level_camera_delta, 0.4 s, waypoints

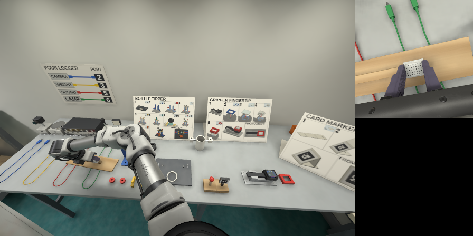R -480 644 423, 7 92 39, 98 1 -18, 31. Base. Head 20 39. Camera 689, 0 63 78, 100 0 0

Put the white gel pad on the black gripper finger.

R510400499500500500492 E499500
